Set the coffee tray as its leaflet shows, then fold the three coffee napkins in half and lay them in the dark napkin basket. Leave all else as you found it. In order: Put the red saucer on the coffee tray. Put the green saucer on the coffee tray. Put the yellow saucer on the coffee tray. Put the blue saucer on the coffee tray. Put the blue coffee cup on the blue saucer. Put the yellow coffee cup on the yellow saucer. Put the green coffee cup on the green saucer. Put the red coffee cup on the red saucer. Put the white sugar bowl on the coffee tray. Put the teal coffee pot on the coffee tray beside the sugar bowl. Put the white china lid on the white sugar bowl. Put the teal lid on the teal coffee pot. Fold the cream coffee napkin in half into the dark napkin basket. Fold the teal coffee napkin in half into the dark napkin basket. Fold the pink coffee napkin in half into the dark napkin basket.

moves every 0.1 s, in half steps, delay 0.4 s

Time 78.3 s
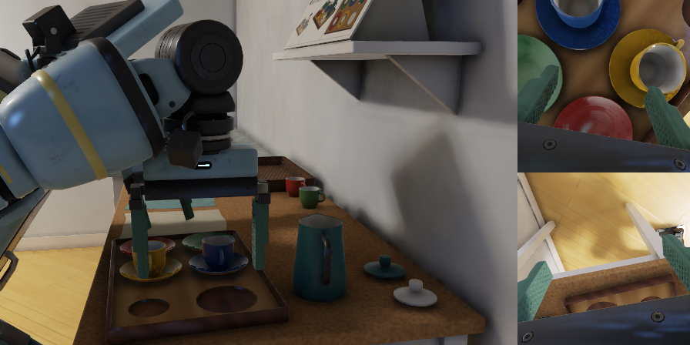C512 R486550377500600500402500481110e422529351 L461570488532589466428499430086e451535584

L559504584500486500500e462498558
L557504585502486500500
L555502587502484502500
L558498589500484500500
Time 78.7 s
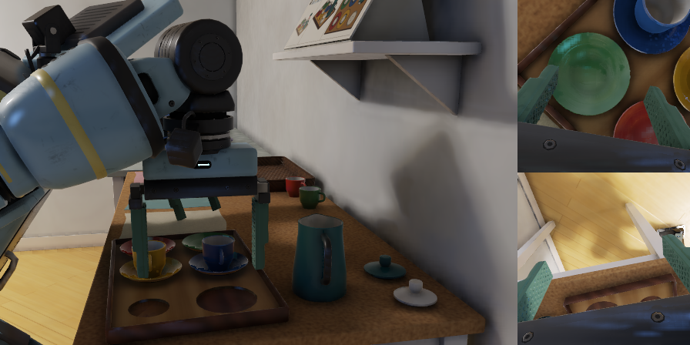C512 R486550377500600500402500481110e422528351 L474570506535589471436499423086e443537599

L558500589500486500500
L555502587502486500500
L555502585502486502500
L557502585500486502500e479494520
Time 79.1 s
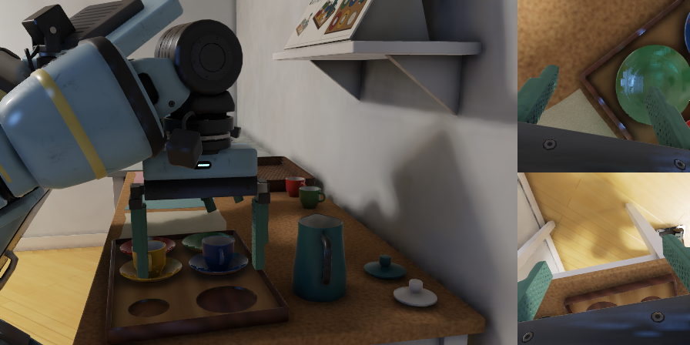C512 R486550377500600500402500481110e422528351 L486571525537589475445499416086e435537609

L559504586500486500500e485492515
L559504586502486500500
L557504587502484500500
L559500586500484500500
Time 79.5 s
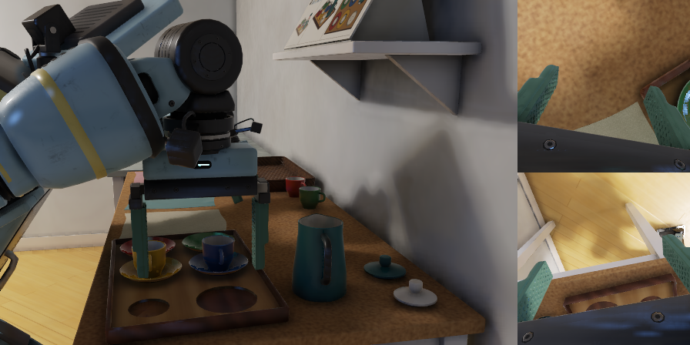C512 R486550377500600500402500481110e422528351 L499571544538590479454499411086e430537615

L557502587500486500500
L553502588502486500500
L555502587502486500500
L557500585502486500500
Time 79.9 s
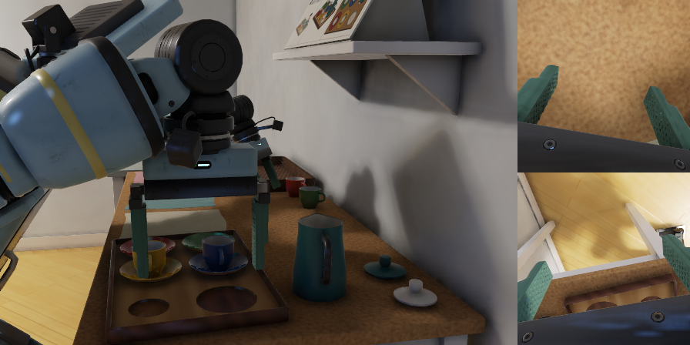C512 R486550377500600500402500481110e422528351 L511572563540590484464500407086e428537616

L555504577502486500500e521490480
L551510566500488500500e526490475
L540522539500492500500
L527532513
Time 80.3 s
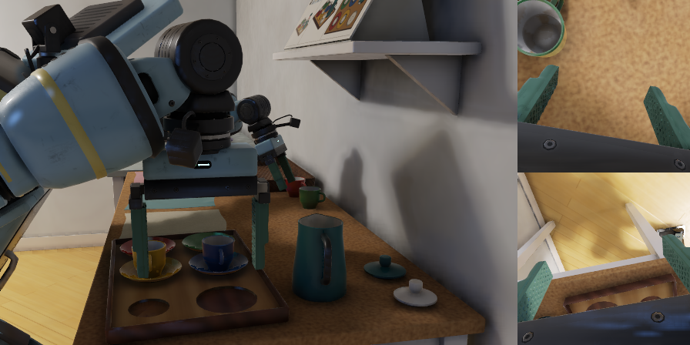C512 R486550377500600500402500481110e422528351 L524572582541590488474500404086e431537614

L518534499
L516530497
L513528495
L514528497
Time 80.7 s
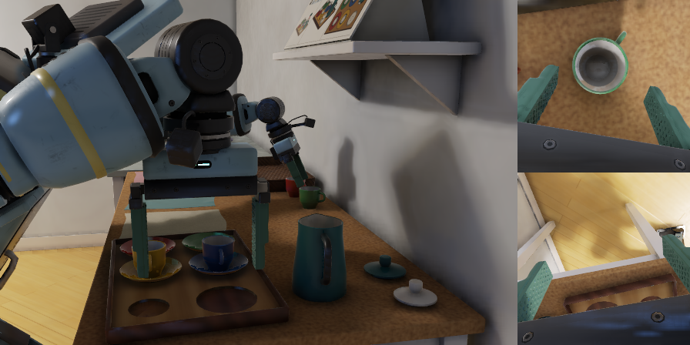C512 R486550377500600500402500481110e422528351 L533576594541591491481499402086e436537609

L512526500
L510522500
L506514501
hold
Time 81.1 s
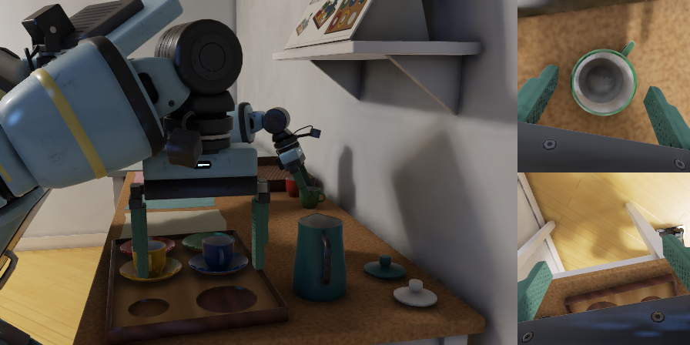C512 R486550377500600500402500481110e422528351 L537582593541591492481500402086e438540606

hold
hold
L500498500500500500496
hold
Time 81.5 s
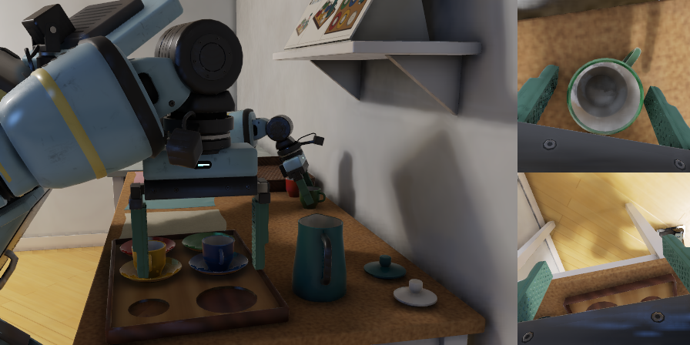C512 R486550377500600500402500481110e422528351 L538587593542591492481500402086e439541604

L500500500500500500496
hold
L500500500500500500496
hold
L500500500500500500496
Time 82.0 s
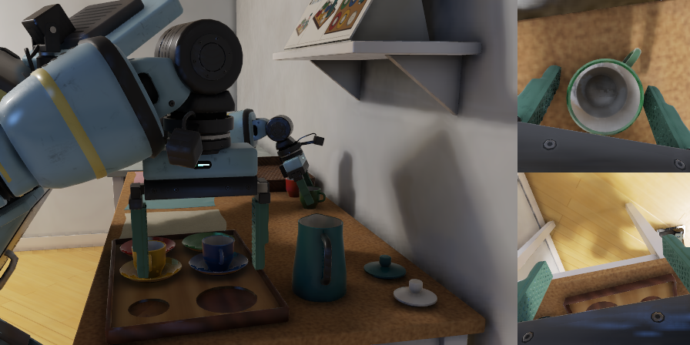C512 R486550377500600500402500481110e422528351 L538586593542591492481500402078e439541604

hold
L500500500500500500496
hold
L500500500500500500496
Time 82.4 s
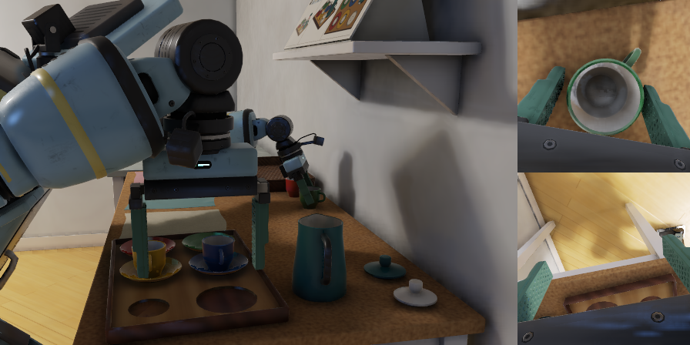C512 R486550377500600500402500481110e422528351 L538586593542591492481500402070e439541604

hold
L500500500500500500496
hold
L500500500500500500496
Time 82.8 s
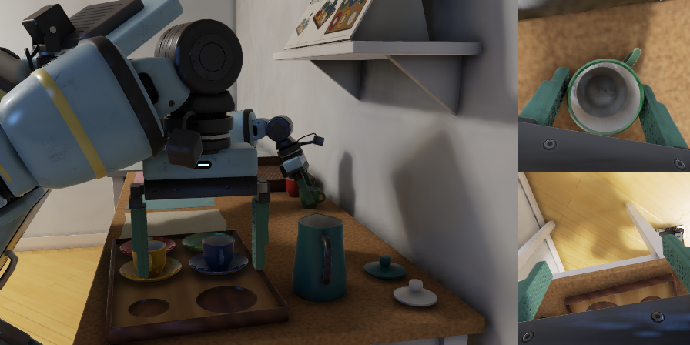C512 R486550377500600500402500481110e422528351 L538586593542591492481500402066e439541604

hold
L500500500500500500496
L500500500500500500505
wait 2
L500484500
L500466498
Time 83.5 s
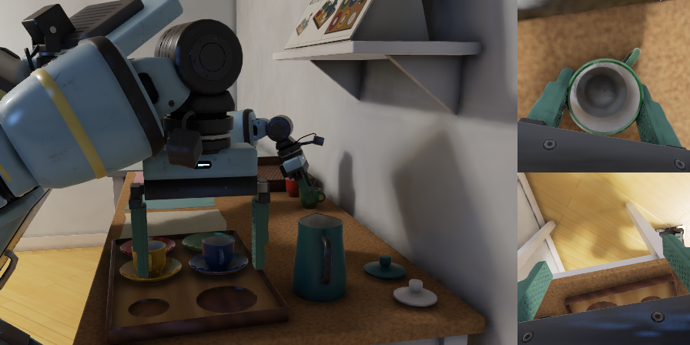C512 R486550377500600500402500481110e422528351 L538586593542591492481500402058e439541604

L502450498
L500444498
L491440487500504500500
L480446471500506500500e492472514
L466464448500512500500
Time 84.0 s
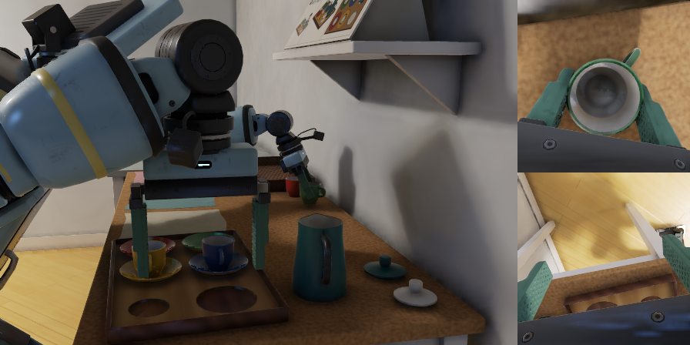C512 R486550377500600500402500481110e422528351 L538580593542591492481500402058e439539604

L452484428500516500500
L446496421500518500500
L446498419500518502500
L447496416498518502500
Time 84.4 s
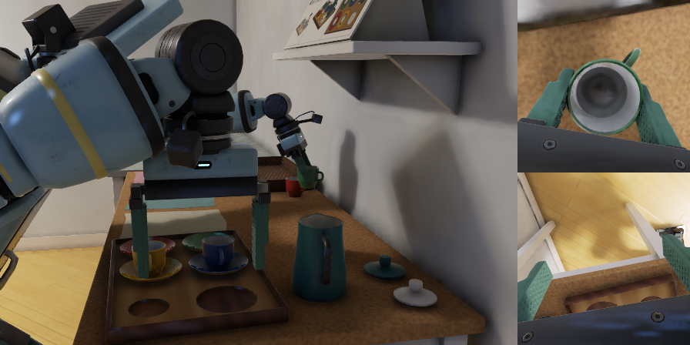C512 R486550377500600500402500481110e422528351 L534569587541590490476500403058e437534607

L447496416498518500500e493500507
L446498419500520500500e495498505
L442498421500520502500e500500500
L442498420498518502500e500502500
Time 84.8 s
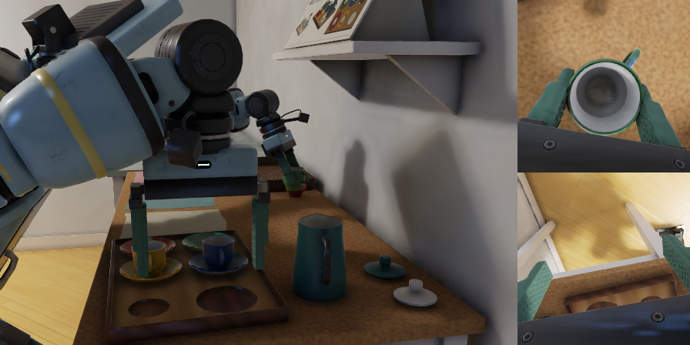C512 R486550377500600500402500481110e422528351 L524568571540591486465501406058e434535611

L441500418498518500500
L441500418500518500500
L442498420500518500500
L444498419500518500500
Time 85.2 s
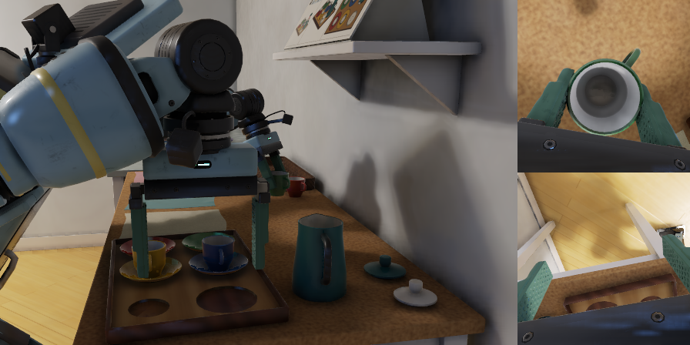C512 R486550377500600500402500481110e421528351 L512568554537591480452501412058e433535612

L444498419500518502500
L442498421498520502500e520494476
L442496421498520500500
L443496417500518500500
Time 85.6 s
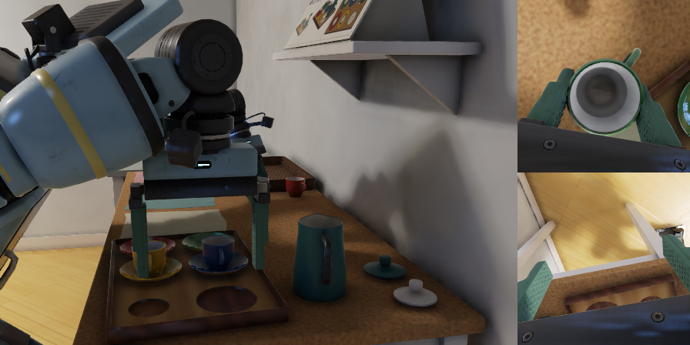C512 R486550377500600500402500481110e422528351 L498568534534590475440501420058e436536609

L445496417500518500500
L451502424500516500500
L455512435500514500500
L470526459500510500500
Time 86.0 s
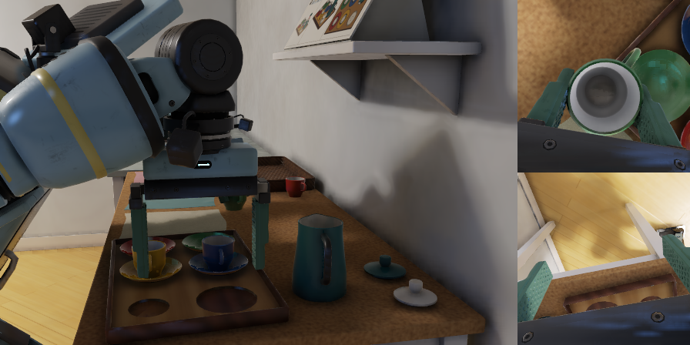C512 R486550377500600500402500481110e422528351 L487567519530591470430500428058e439535605

L484534481
L495536493498502500500e498516502
L498534498
L500530500
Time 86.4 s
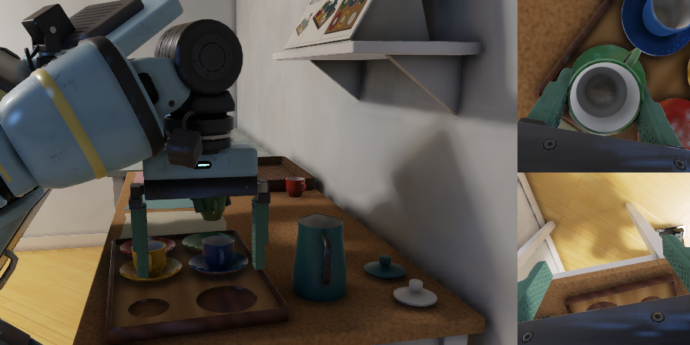C512 R486550377500600500402500481110e422528351 L477569503527591468423501437058e445535595

L500526500
L500516500
hold
hold
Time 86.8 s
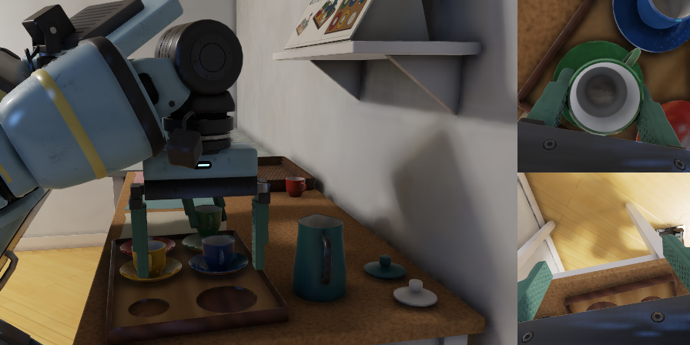C512 R486550377500600500402500481110e422528351 L476577502527590467422500438058e445540595

L500504500
L502510500
L502512500
L500512500
L500510500
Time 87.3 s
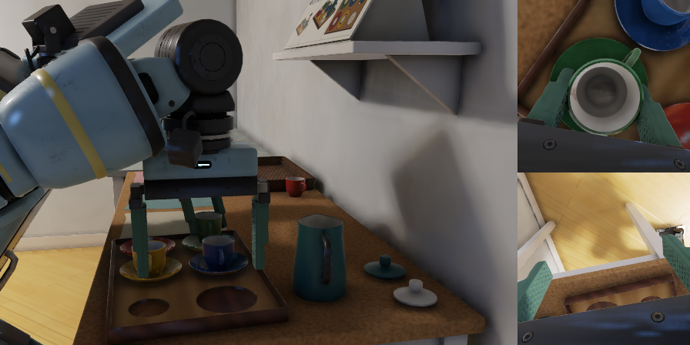C512 R486550377500600500402500481110e422528351 L476579502527591467422500438058e445541595

L500508500
hold
L500502500
hold
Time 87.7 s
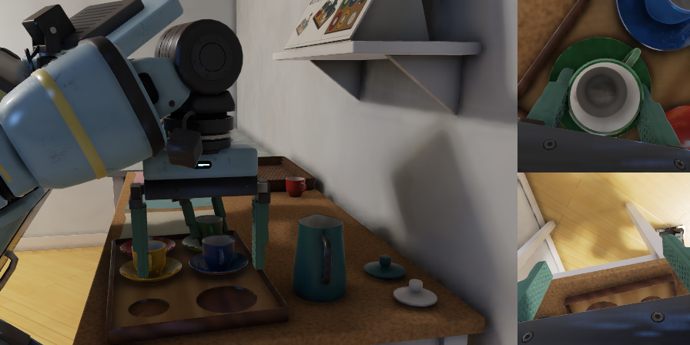C512 R486550377500600500402500481110e422528351 L476582502526591467422500438058e445543595

hold
L500500500500500500528
hold
hold
hold
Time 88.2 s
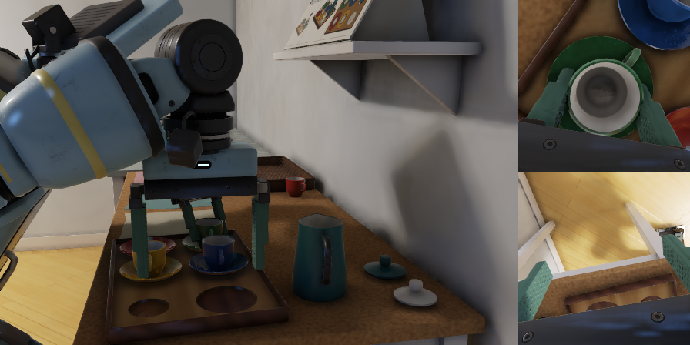C512 R486550377500600500402500481110e422528351 L476583502527590467422500438058e445543595

hold
hold
hold
hold
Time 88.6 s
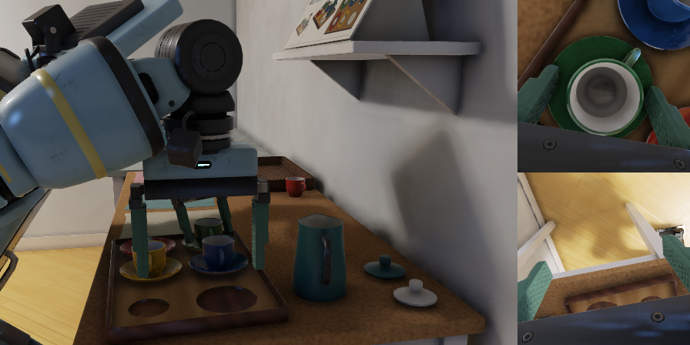C512 R486550377500600500402500481110e422528351 L476583502527590467422500438086e445543595

L495486505
L490470512
L489458516
L487454519
L492452530500498500500
L500458543
L516476564500496500500e467484549
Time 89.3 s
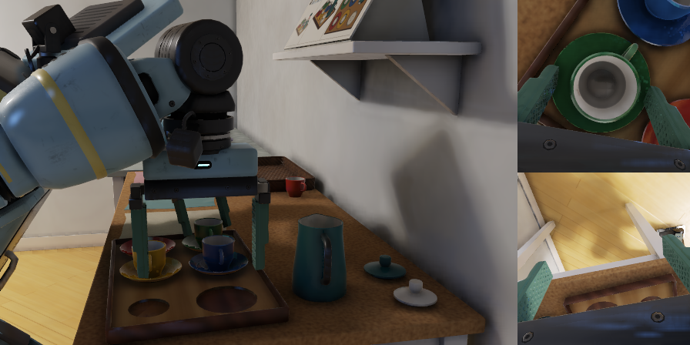C512 R486550377500600500402500481110e422528351 L474577504527590467422500438086e444541597

L532494583500492500503e458494555
L540502592500490500500e452504558
L540504592500490500495e451506554
L540504590500490498500
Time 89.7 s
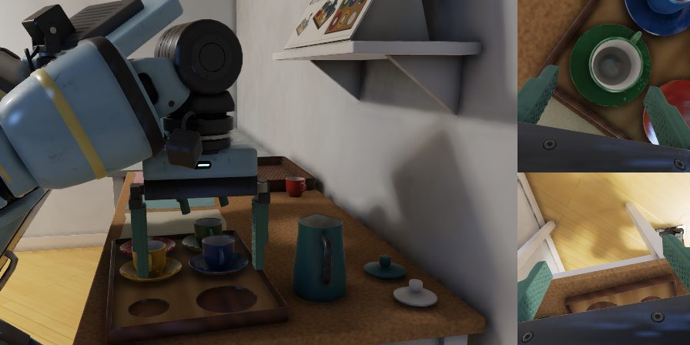C512 R486550377500600500402500481110e422528351 L474569513528590467423500436086e440536604

L540506590500490498500
L540506590500490500500
L542502592500490500500
L542500594500490498500
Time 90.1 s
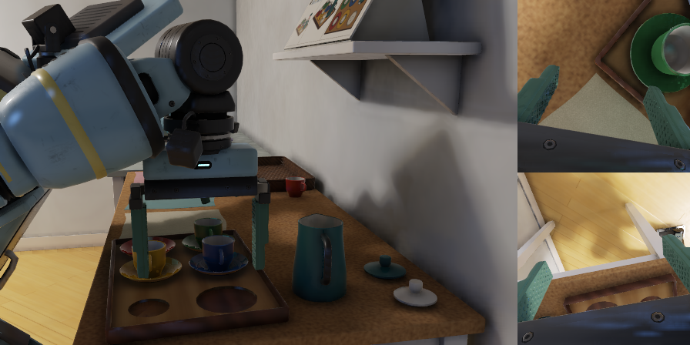C512 R486550377500600500402500481110e422528351 L483569533530590469428500431083e429537616

L540502594500490498500e466496525
L540504592500492500503
L540504592500492500497
L540504592500490498500
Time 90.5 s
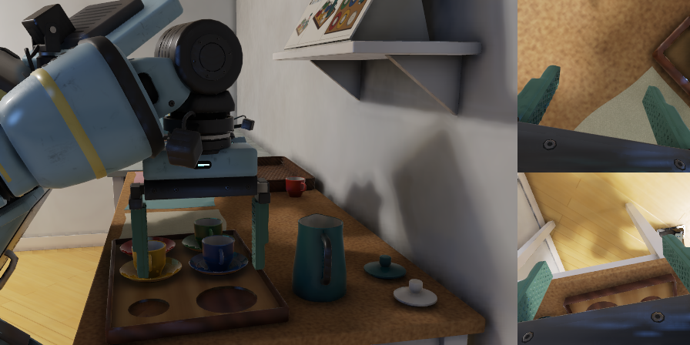C512 R486550377500600500402500481110e422528351 L492570553533590471433500426083e421538622

L538502594500490498500
L538500594500490498500
L538500592500490498500
L540500592500490498500e502490500
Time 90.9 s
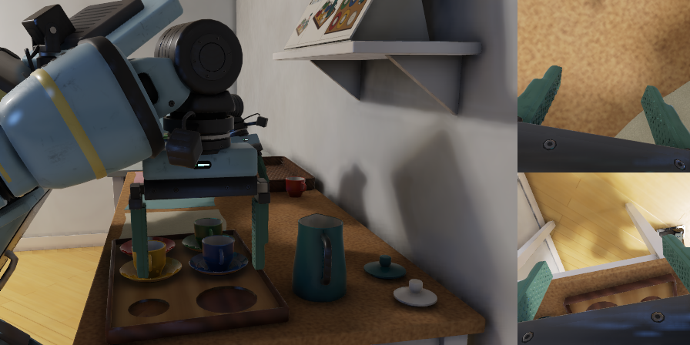C512 R486550377500600500402500481110e422528351 L500571571535590472437500422080e417538625

L542500592500490500497
L542502592500490500507
L542508590500490498500
L542508592502490498500
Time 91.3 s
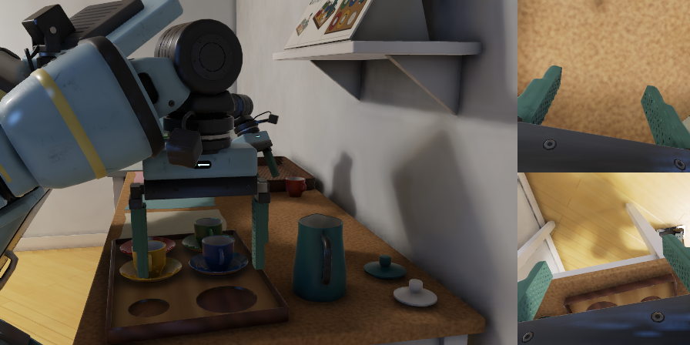C512 R486550377500600500402500481110e422528351 L509571594538589474444500417080e415538626

L542508592502490498500
L540508582500490498500
L535514565500492498503
L527524536
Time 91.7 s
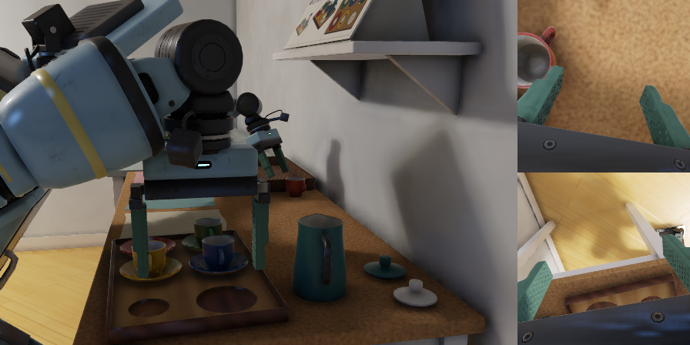C512 R486550377500600500402500481110e422528351 L518572614540589476449500414077e420537623

L520530510502498500496
L518532497
L515530493
L515528493
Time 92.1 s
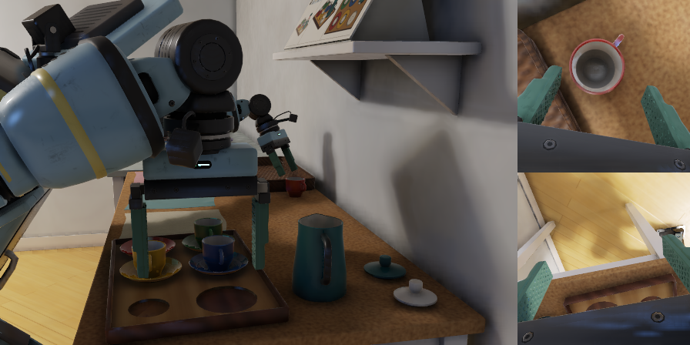C512 R486550377500600500402500481110e422528351 L525575628542588478454499411080e428536617

L515526491
L513524491
L509522494
L506514497
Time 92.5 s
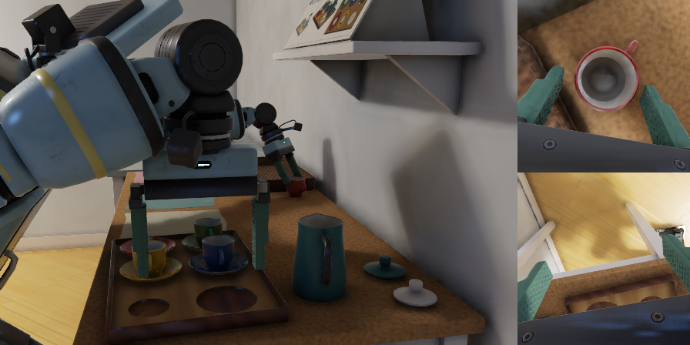C512 R486550377500600500402500481110e422528351 L529582627542588478454500411076e434538611

hold
hold
hold
L500500500500500500496
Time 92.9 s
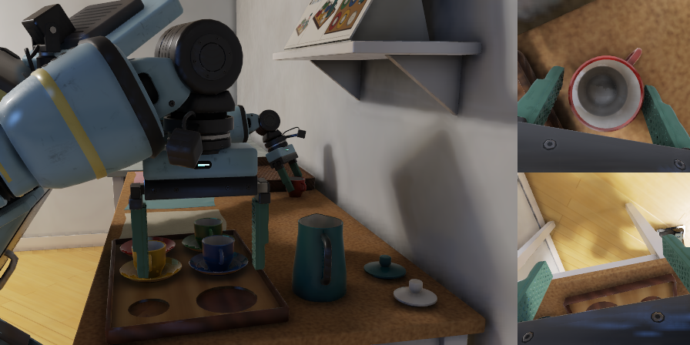C512 R486550377500600500402500481110e422528351 L531586626542588478454500411076e436540608

hold
L500500500500500500496
hold
L500500500500500500496
hold
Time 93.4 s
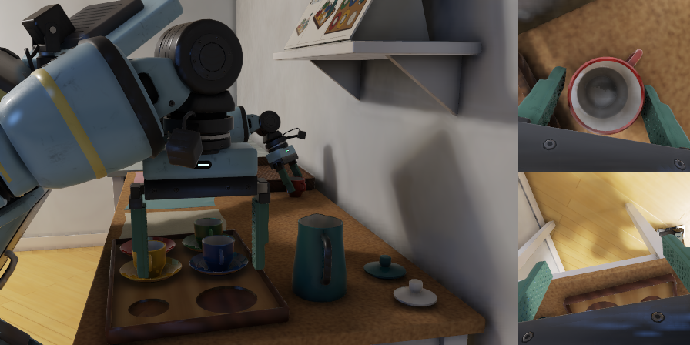C512 R486550377500600500402500481110e422528351 L531586626542588479454500411072e436540608

L500500500500500500496
hold
L500500500500500500496
hold
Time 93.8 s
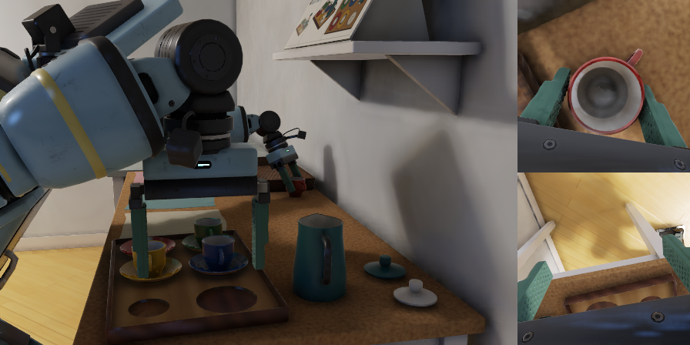C512 R486550377500600500402500481110e422528351 L531586626542588479454500411065e436540608

L500500500500500500496
hold
L500500500500500500496
L500500500500500500505
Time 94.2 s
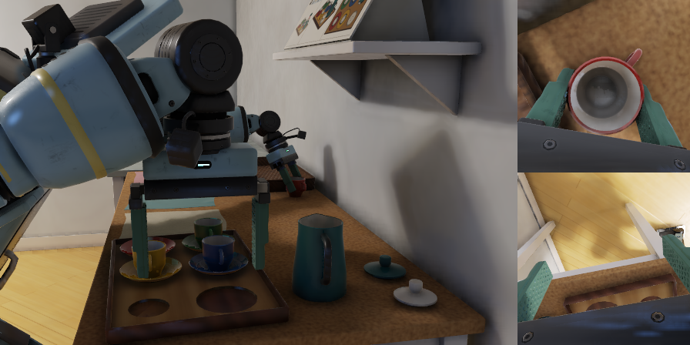C512 R486550377500600500402500481110e422528351 L531586626542588479454500411058e436540608

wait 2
L500484500
L502464498
L500450498
L497444496
L490442490e484476521
L483446473500502500500e468484535
L471466457500504500500e454498546
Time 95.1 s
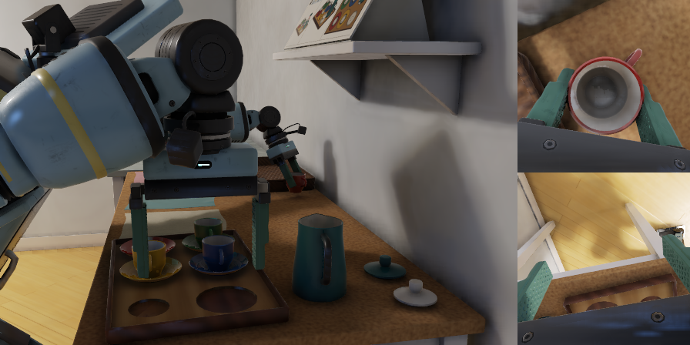C512 R486550377500600500402500481110e422528351 L531580625542588479454500411058e436537608

L463486444498506500500
L455498435498506500500
L451500426498506500500
L448498422500506500500
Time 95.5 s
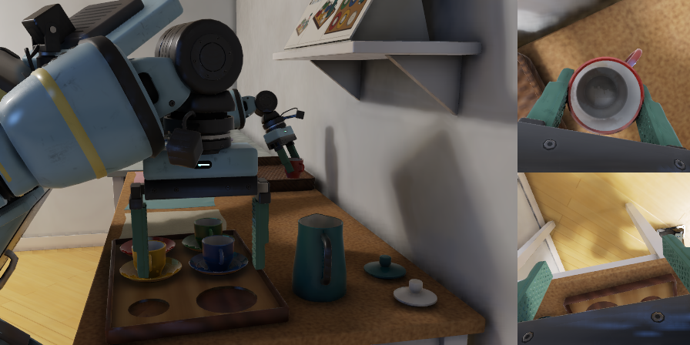C512 R486550377500600500402500481110e421528351 L527569620542588479453501412058e430534615

L448498422498508500500
L448498422498508500500
L448498422498508502500e476500515
L450496420500508502500e480494512
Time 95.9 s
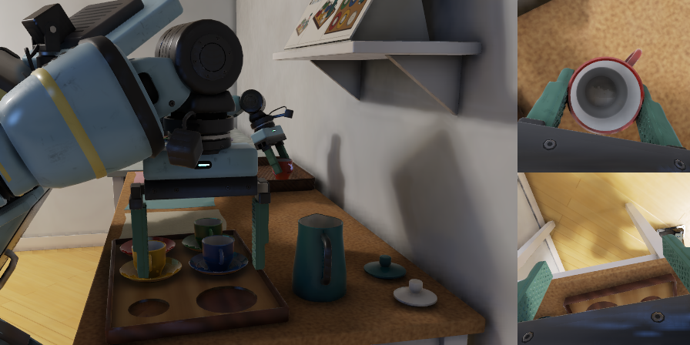C512 R486550377500600500402500481110e421528351 L518569607541588477450501413058e421536622

L450498420500508500500e485494509
L448500418498508500500
L448496420498506500500
L450494418500506500500
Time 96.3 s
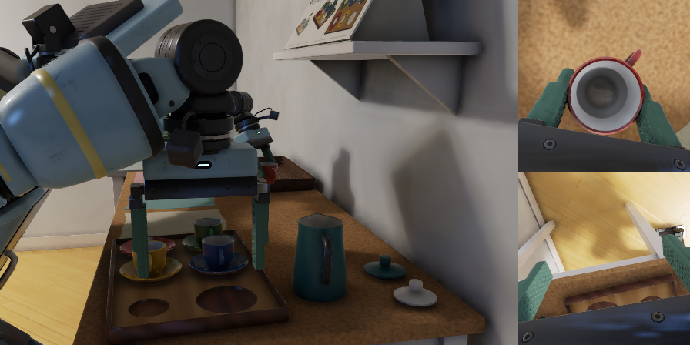C512 R486550377500600500402500481110e422528351 L506568588539588475445501416058e413537627

L449496416500508500500
L450498418498508500500
L448498420498506502500
L448498420500506502500
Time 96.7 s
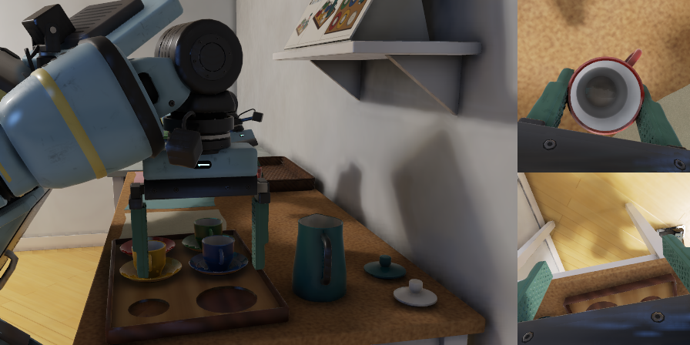C512 R486550377500600500402500481110e422528351 L494568570539588473441501419058e412537628

L448496420500508500500e526492485
L448496420500508500500e529490482
L448496418500508500500e536494477
L448498418498508500500e541496470
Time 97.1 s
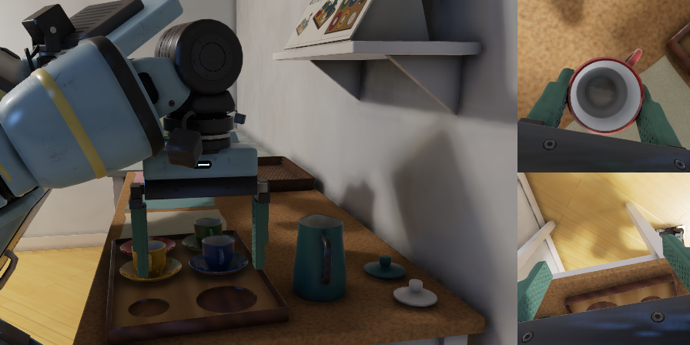C512 R486550377500600500402500481110e422528351 L483567553537588471438500422058e415537626

L448500420498506500500
L450498422500506500500
L448498422500508500500
L448498422500508500500
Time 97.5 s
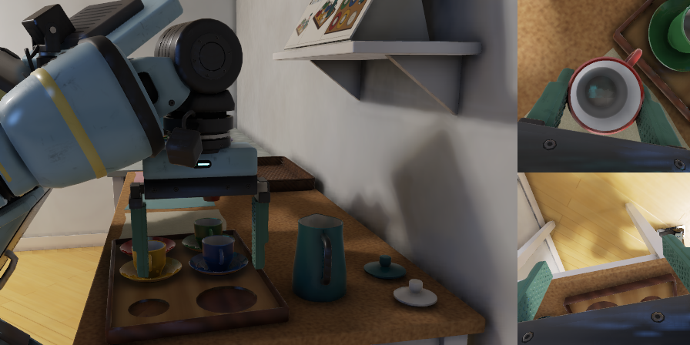C512 R486550377500600500402500481110e422528351 L473567537535588469434500425058e420536623

L448498422500506500500
L448498422500506502500
L448498422500508502500e553482425
L452502428498508500500e545486424
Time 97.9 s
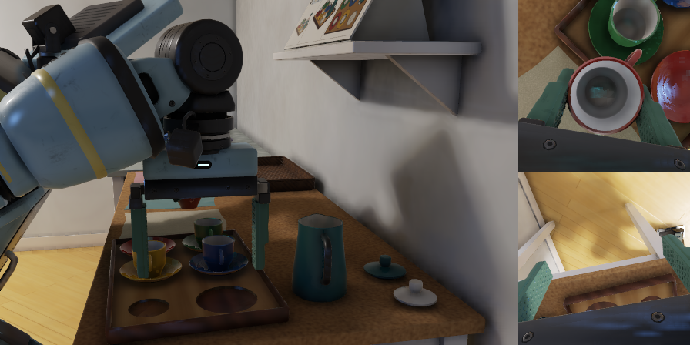C512 R486550377500600500402500481110e422528351 L461567518534588467430500429058e434535611

L457510435498506500500e537494430
L468522451500504500500
L485532472
L496538489
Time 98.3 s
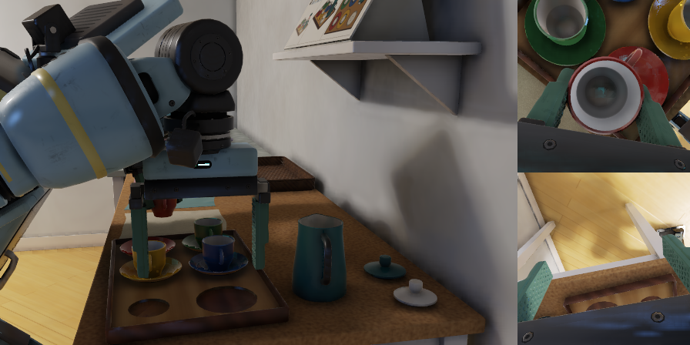C512 R486550377500600500402500481110e422528351 L450567501532588466426500433058e445532595

L502534498
L502528500
L500526500
L498520500
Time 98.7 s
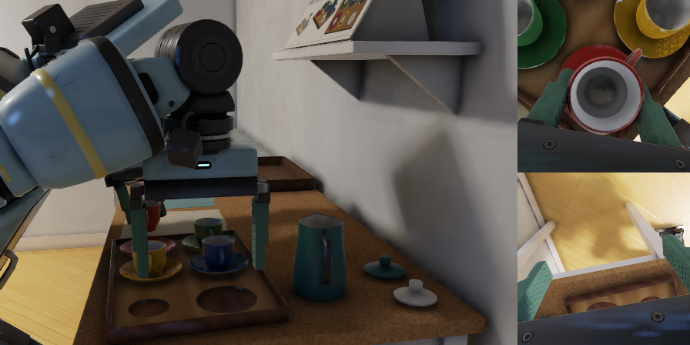C512 R486550377500600500402500481110e422528351 L445573494531588465425500434058e449535587

hold
hold
L500500500
hold
